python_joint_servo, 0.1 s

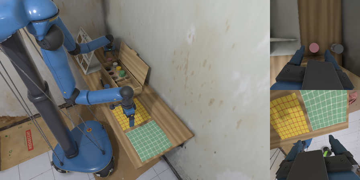R joints 30 -6 113 0 -107 -30, 336 -374 985, 0 0 -100, 0 -100 0, 94. L joints 19 10 80 -21 -83 66, 461 431 918, 1 37 -93, 99 -11 -3, 70. Torso joints 845. Base. Camera 117 -1011 1900, 27 65 -71, 92 -39 -1
right.servo_j([0.530, -0.105, 1.971, -0.006, -1.873, -0.531])
right.gripper.move(0.094)
left.servo_j([0.327, 0.168, 1.392, -0.362, -1.442, 1.145])
left.gripper.move(0.070)
torso.move(0.845)
base.move(0.000, 0.000, 0.000)

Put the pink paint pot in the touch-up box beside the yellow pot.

left.servo_j([0.335, 0.175, 1.354, -0.399, -1.404, 1.246])
